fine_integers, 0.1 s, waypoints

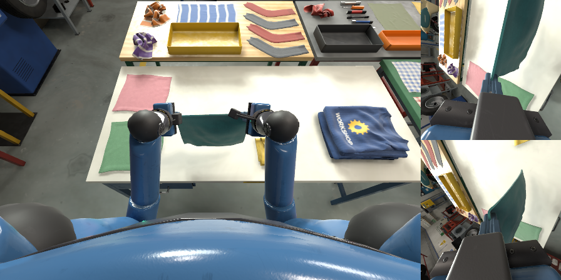R 479 -120 1122, 65 20 -73, -75 7 -66, 3. L 479 120 1121, 66 -13 -74, -75 -5 -66, 3. Base. Head 0 62. Camera 96 0 1662, 47 0 -88, 0 -100 0
47899,-11978,112215,-17286,17193,-4534,305,47946,11995,112135,-18444,18478,-8313,286,0,0,0,-3,10784

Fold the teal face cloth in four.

45756,-12155,111323,-17307,17147,-4708,0,45705,12187,111240,-18373,18311,-8325,0,-11,30,-1,-3,10780
